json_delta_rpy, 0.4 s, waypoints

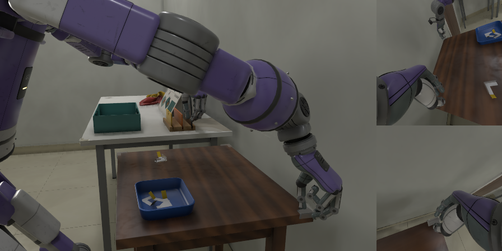R 638 -209 10, -11 22 -97, 69 -69 -24, 14, tips 15 33 124, 24 62 125, 6 62 125, -11 43 56. L 483 265 128, -8 10 -99, -63 77 13, 11, tips 15 -34 125, 24 -59 126, 6 -59 125, -10 -40 66. Base. Camera 256 -712 331, 21 95 -23, 98 -22 0

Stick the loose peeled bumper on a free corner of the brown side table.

{"right": {"position": {"x": -3.1, "y": 3.7, "z": -1.0}, "rotation": {"roll": 0.2, "pitch": 0.3, "yaw": 0.1}, "grip": 0.00, "thumb": {"thumb_x": 0.1, "thumb_y": 0.8, "thumb_z": -0.6}, "index": {"index_x": -0.1, "index_y": -0.6, "index_z": -0.4}, "middle": {"middle_x": 0.2, "middle_y": -1.2, "middle_z": -0.5}, "ring": {"ring_x": 0.0, "ring_y": 0.1, "ring_z": 0.0}}, "left": {"position": {"x": -0.4, "y": 0.1, "z": 0.2}, "thumb": {"thumb_x": 0.2, "thumb_y": 0.0, "thumb_z": 0.0}, "ring": {"ring_x": 0.0, "ring_y": 0.0, "ring_z": 0.1}}, "base": {"forward": 0.0, "left": 0.2, "turn_left": 0.0}}
